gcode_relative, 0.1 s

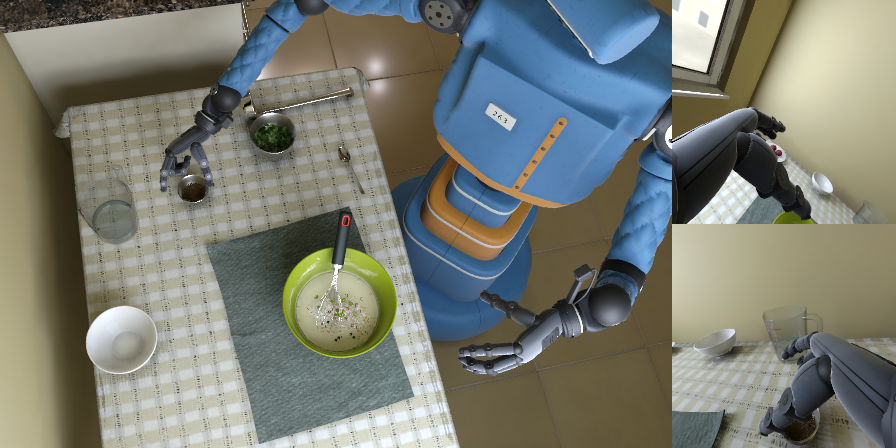R 520 -592 95, 59 46 -67, 66 -75 6, 61, tips 17 -7 124, 28 99 125, 6 44 75, -13 40 66. L 574 108 460, 20 -90 -38, -98 -16 -13, 96, tips 17 13 122, 29 -106 124, 6 -107 125, -18 -107 121. Camera 1016 -4 1658, -36 -14 -92, -54 84 8

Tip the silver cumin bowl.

T1 G91 G1 X-3.8 Y-2.9 Z-7.4 A-1.5 B1.0 C2.2 S61.9
